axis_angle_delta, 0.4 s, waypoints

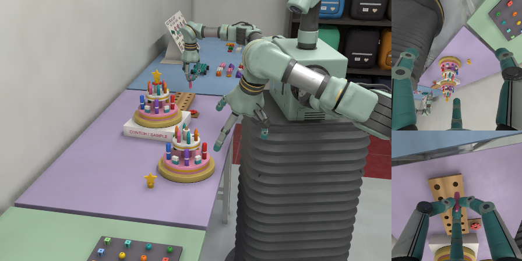R 361 -710 117, 1 -1 -100, -58 82 -1, 7, tips 0 -11 146, 10 6 146, -10 6 146. L 323 378 342, 17 -39 -91, 61 76 -21, 142, tips 0 82 147, 71 -41 147, -71 -41 147. Base. Camera 511 1413 831, -8 -90 -43, -100 8 1

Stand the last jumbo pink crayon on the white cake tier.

right position: 0.6 12.4 7.1; rotation: 0.01 0.03 1.00 10.7; gripper: 0.0; thumb: 0.0 1.3 -0.7; index: -1.6 -0.9 -1.1; middle: 1.7 -0.9 -1.1
left position: 0.0 0.1 0.0
base: 0.0 0.0 0.0
